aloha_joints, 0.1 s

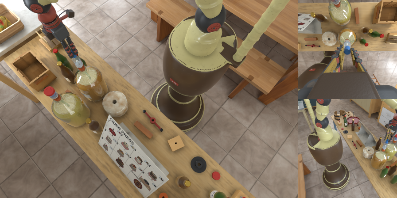R joints 39 19 23 79 0 59 -39, 526 -397 453, 0 0 -100, 1 -100 0, 23. Torso joints 371. Base. Camera 669 226 1191, -27 -25 -93, -68 74 0
[0.678, 0.335, 0.399, 1.380, 0.000, 1.024, -0.684, 0.17, 0.371, 0.000, 0.000, 0.000]

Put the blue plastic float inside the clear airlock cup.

[0.677, 0.336, 0.401, 1.381, 0.001, 1.019, -0.684, 0.11, 0.371, 0.000, 0.000, 0.000]
